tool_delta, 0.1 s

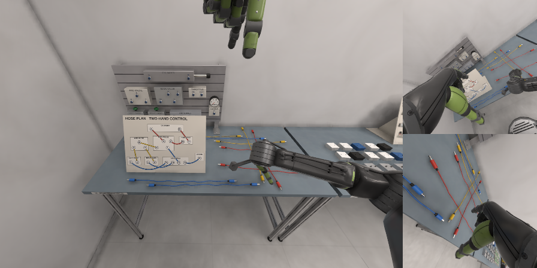R 274 471 363, 51 85 -11, 6 9 99, 72, tips 15 -12 123, 16 105 124, 6 44 74, -10 40 66, -22 39 60. L 57 15 247, 0 100 0, 0 0 -100, 72, tips 15 12 123, 16 -105 124, 6 -44 74, -10 -40 66, -22 -39 60. Base. Head 0 37. Camera 1450, 0 61 80, 100 0 0

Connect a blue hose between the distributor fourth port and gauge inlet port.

R513506490491495499500t500500500i500500500m500500500r500499500l501500500 L500500500500500500499t500500500i500500500m500500500r500500500l500500500 B500500500
